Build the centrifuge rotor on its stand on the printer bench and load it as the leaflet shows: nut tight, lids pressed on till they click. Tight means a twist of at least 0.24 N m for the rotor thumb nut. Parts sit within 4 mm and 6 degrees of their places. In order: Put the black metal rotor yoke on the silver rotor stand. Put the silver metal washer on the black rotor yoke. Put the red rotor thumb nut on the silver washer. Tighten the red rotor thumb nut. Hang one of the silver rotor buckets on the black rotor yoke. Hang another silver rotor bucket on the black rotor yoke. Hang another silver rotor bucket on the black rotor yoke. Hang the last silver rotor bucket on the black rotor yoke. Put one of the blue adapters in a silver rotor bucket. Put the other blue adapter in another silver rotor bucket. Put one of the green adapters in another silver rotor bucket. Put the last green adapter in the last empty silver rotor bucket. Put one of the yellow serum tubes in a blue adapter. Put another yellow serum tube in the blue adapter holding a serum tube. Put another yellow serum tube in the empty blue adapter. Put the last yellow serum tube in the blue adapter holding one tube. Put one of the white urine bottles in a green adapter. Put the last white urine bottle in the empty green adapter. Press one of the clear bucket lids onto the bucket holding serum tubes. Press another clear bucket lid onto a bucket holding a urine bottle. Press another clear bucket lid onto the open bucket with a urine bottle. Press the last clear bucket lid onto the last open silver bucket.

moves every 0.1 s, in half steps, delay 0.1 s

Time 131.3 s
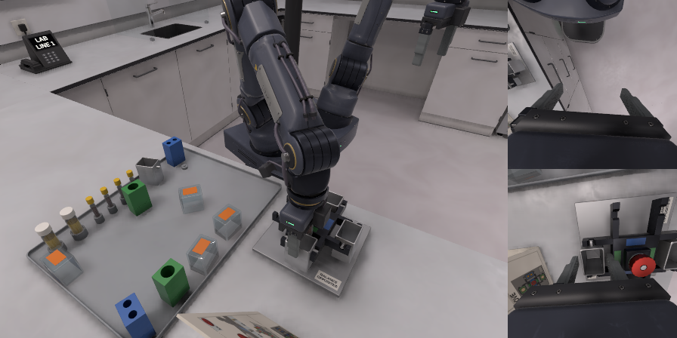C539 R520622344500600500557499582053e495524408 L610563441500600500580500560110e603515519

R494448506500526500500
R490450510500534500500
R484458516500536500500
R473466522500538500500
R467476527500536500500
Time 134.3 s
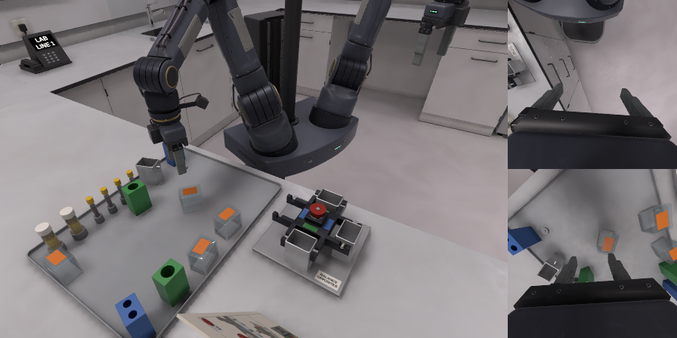C539 R446612398500600500548499412059e471518463 L610563442500600500580500560110e603515519

R447502541500538500500
R448500538501536502500
R446500539501536502500e503498498
R448504538500536500500
R450506537500536500500
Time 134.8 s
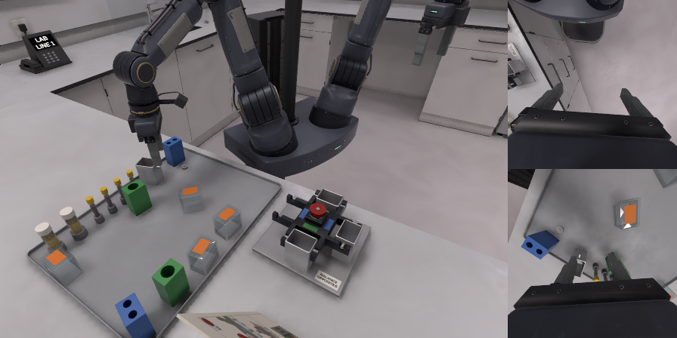C539 R430613410500600499511499401059e473517463 L610563442500600500580500560110e603515519

R451514536501538502500
R456524531501536502500
R464528527500532500500
R476526518500524500500
R486518512499516503500
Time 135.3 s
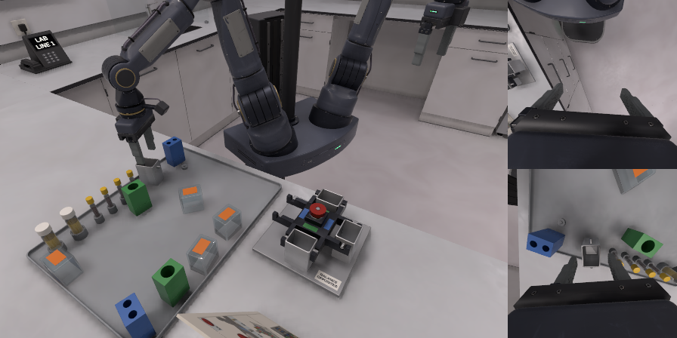C539 R420618417500600500482500402059e474516455 L610563442500600500580500560110e603515519

hold
hold
hold
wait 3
R502502499
hold
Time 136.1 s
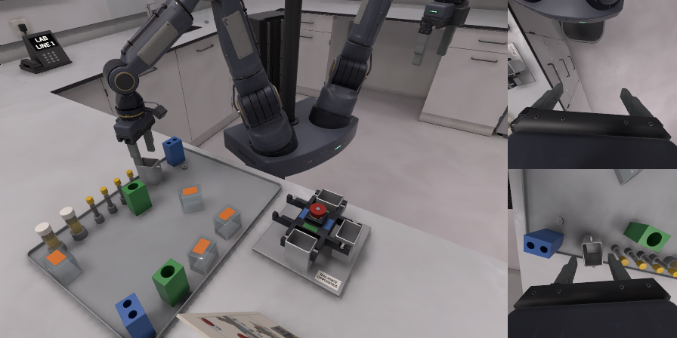C539 R419620418499600500477499403059e474516452 L610563442500600500580500560110e603515519

hold
hold
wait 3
R501516502499500498500e494502485
R501530502e491504471
R502532499e490506474
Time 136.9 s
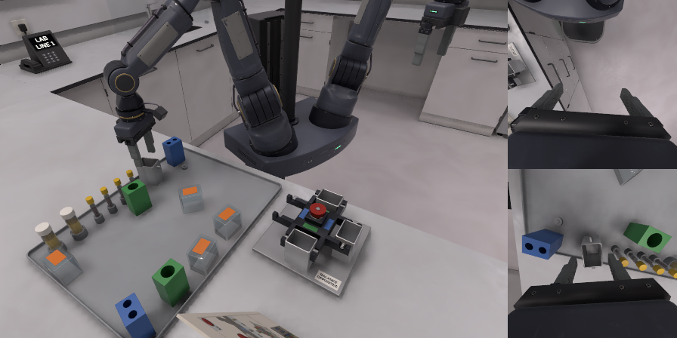C539 R419621418500600499478499403059e473517450 L610563442500600500580500560110e603515519

R500524500e490506483
R501512502
hold
hold
R501500502500500500493
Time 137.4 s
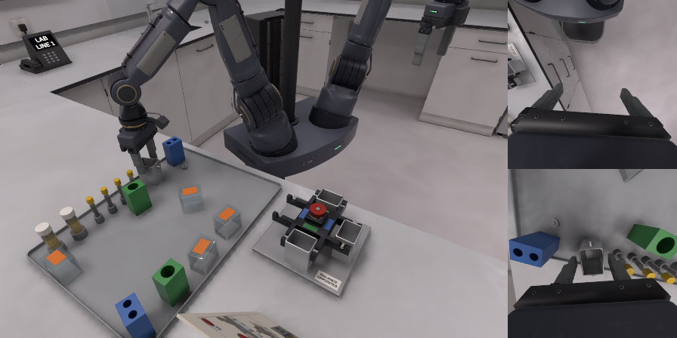C539 R419627417500600499478499403059e471517446 L610563442500600500580500560110e603515519

hold
hold
R498498501500500500493
hold
R501498502500500500493
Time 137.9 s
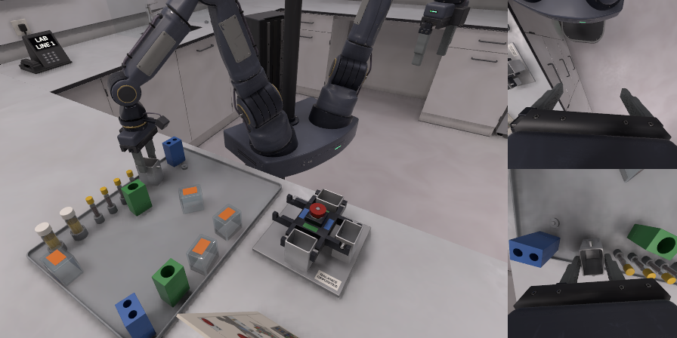C539 R419627417500600499478500403045e471518446 L610563442500600500580500560110e603515519

hold
R501498502500500500493
hold
hold
R501496502
R501480502
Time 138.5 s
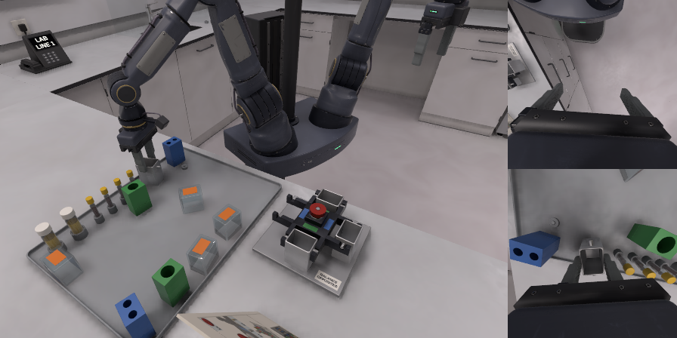C539 R419627417500600500477500403042e471518446 L610563442500600500580500560110e603515519

R501460502
R501438502500498500500
R501422502500496500500
R501430502500492500500
R504452500502490499500
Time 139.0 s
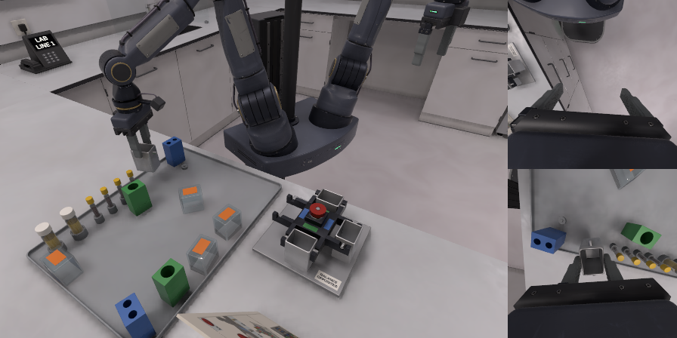C539 R419611418500600500481500402042e476516457 L610563442500600500580500560110e603515519

R503476498
R503492501500498500500
hold
hold
R507480496500492500500
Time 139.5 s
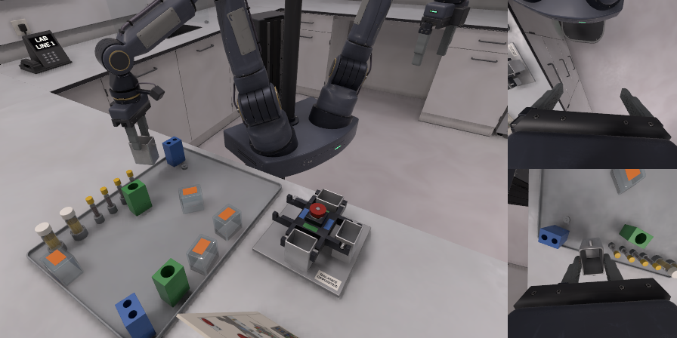C539 R419608417500600500484500401042e476516459 L610563442500600500580500560110e603515519

R517462490502484499500
R542452481503476496500
R567454468503468496500
R585468460501466497500
R597484456503468496500
